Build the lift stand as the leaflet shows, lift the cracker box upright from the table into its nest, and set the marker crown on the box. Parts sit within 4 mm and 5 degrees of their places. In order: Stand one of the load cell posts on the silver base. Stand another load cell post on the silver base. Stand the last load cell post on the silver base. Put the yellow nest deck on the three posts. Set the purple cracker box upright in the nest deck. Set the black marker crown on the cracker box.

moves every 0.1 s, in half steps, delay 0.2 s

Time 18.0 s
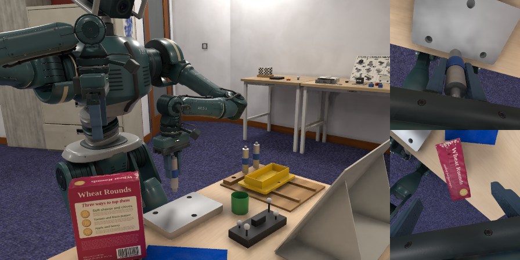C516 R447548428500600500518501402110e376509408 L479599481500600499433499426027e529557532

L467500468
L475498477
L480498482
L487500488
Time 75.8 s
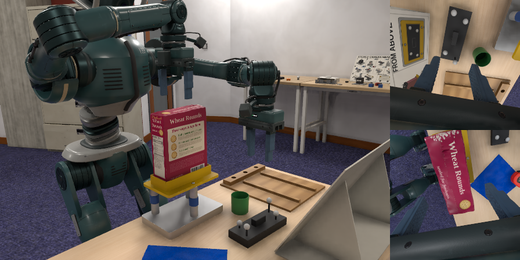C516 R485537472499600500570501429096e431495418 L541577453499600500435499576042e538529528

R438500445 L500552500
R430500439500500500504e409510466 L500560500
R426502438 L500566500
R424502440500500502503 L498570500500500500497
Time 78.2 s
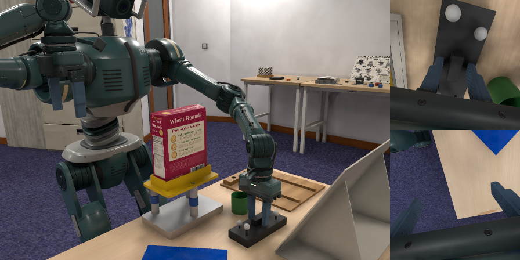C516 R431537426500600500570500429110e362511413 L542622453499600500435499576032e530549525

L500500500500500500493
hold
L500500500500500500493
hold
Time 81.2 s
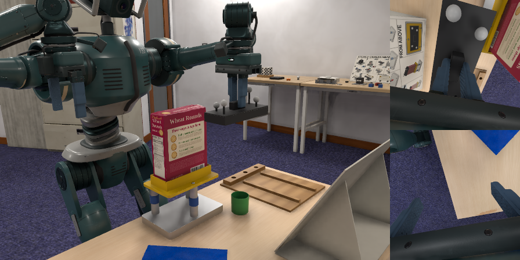C516 R431537426500600500570500429110e362511413 L524538455499600500432499573017e537503527

L437484511
L441492512
L449496510
L459498508
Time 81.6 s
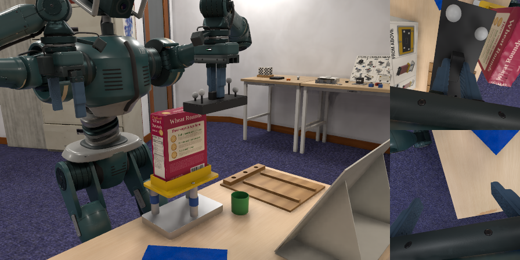C516 R431537426500600500570501429110e362511413 L511534458499600500431499572017e535497527

L467500507
L476500505
L486500503
L494498501500498500500
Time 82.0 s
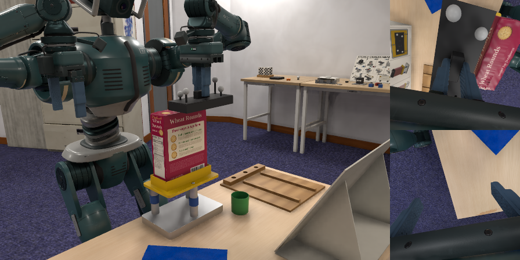C516 R431537426500600500570500429110e362511413 L503534460499600500431499572017e534497526

hold
L500500500500500500500
hold
L500500500
L497498505
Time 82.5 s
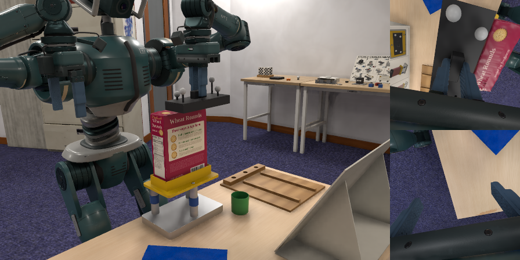C516 R431537426500600500570500429110e362511413 L502534460499600500430499572017e534497526

L490498512e502492508
L480498522
L472500530
L463500538
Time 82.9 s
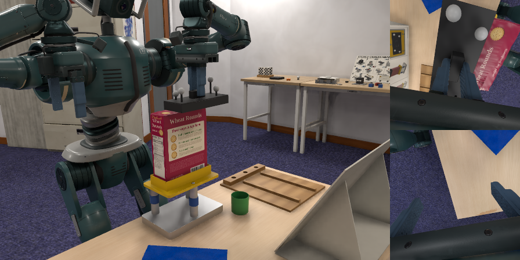C516 R431537426500600500570501429110e362511413 L500534462499600500430499572017e535496528

L457500541
L461500539
L470500533
L478506523
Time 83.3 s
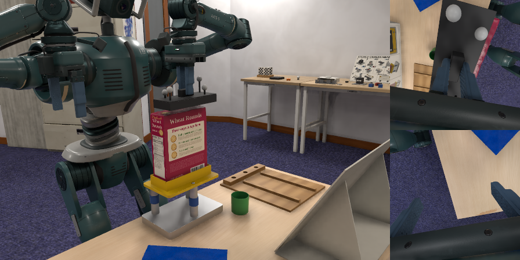C516 R431537426500600500570500429110e362511413 L492534471499600500430500572017e536495530

L485512515
L493514507
L498512502e502498502
hold
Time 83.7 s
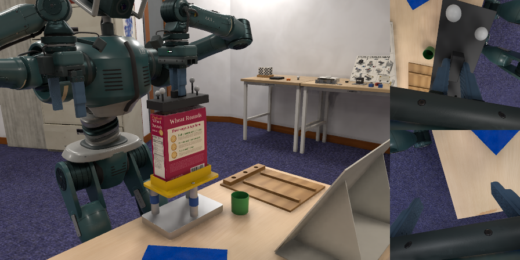C516 R431537426500600500570500429110e362511413 L488536474499600500430499572017e537496531

hold
hold
R500500500
L500500500
L500504500
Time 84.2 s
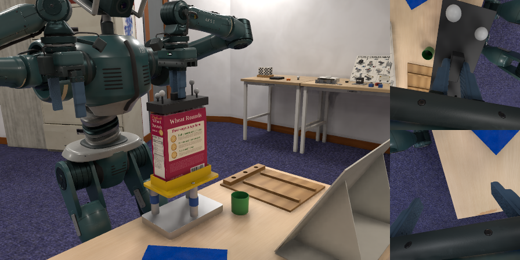C516 R431537426500600500570501428110e362511413 L488537474499600500430499572017e537495531

L500508500
L500508500
L500506500
L500506500
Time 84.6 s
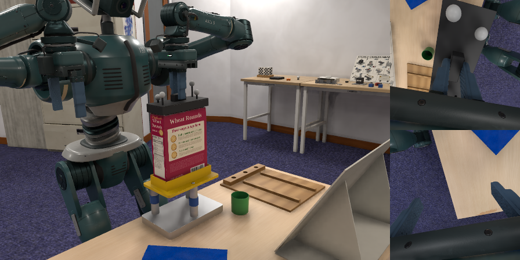C516 R431537426500600500570501429110e362511413 L488539474499600500430499572017e537496531

L500506500
L498506500
L498506498
L500506498
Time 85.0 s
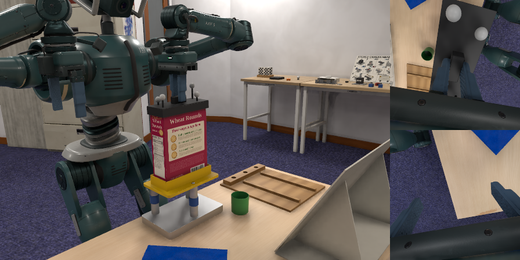C516 R431537426500600500570500428110e362511413 L488540475499600500430499572017e537497531

L500506500
L500508500
L500508500
L500506500
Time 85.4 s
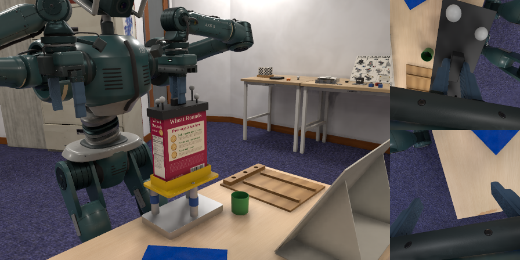C516 R431537426500600500570500428110e362511413 L488542474499600500430499572017e537498531

L500506500
L500506500
L500506500
L500506502
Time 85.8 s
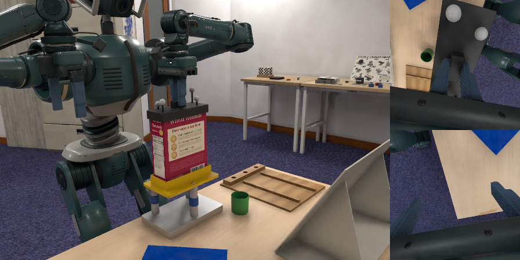C516 R431537426500600500570500429110e362511413 L488543474499600500430499572017e538499530

L500506502
L500510500
L500512500
L500498500
hold
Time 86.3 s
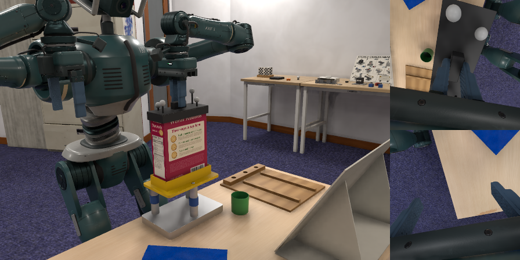C516 R431537426500600500570500429110e362510413 L488544474499600500430499572018e538499531

hold
hold
hold
hold
hold
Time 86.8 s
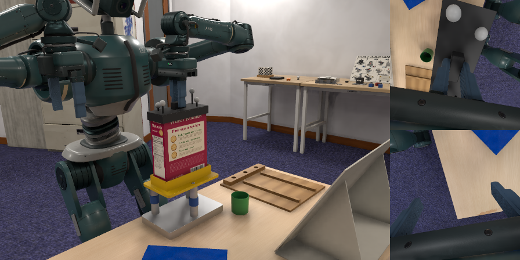C516 R431537426500600500570500428110e362511413 L488544474499600500430499572017e538499531

L500502500500500500525
hold
hold
hold
hold
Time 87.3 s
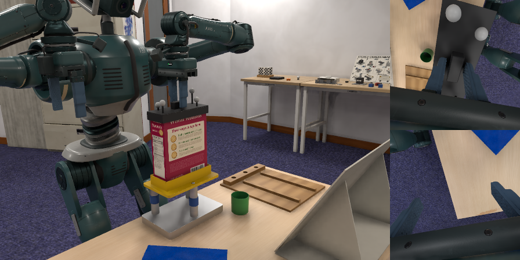C516 R431537426500600500570500429110e362511413 L488544474499600500430499572038e538499531

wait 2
L500494500
L500486500
L500474500
L500462500
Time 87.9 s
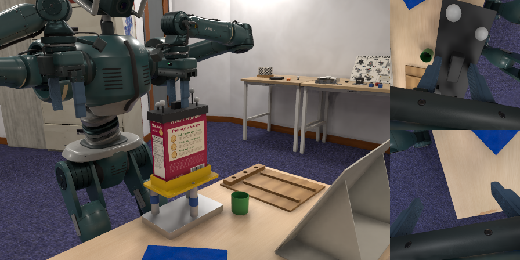C516 R431537426500600500570500429110e362511413 L488543474499600500430499572042e538498531

L498450500
L500442500
L502444502
L507454507e493462516
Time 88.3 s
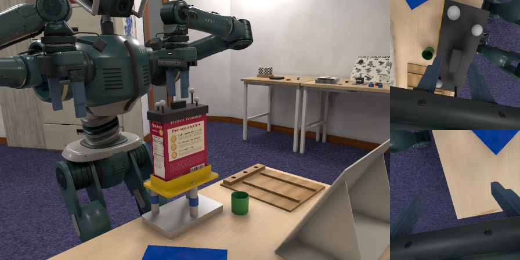C516 R431537426500600500570500429110e362511413 L488534475499600500430499572042e536494531

L513466516e498458529
L519476525
L528488535
L538496543500500500504
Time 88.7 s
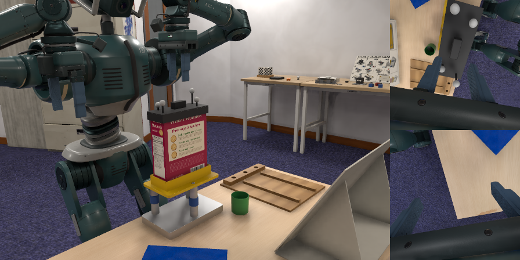C516 R431537426500600500570500428110e362510413 L490525477499600500430499572042e536487536

L546502554e527506564
L554502562502500500504e524494585
L557502570
L560504573500500500506e521514594
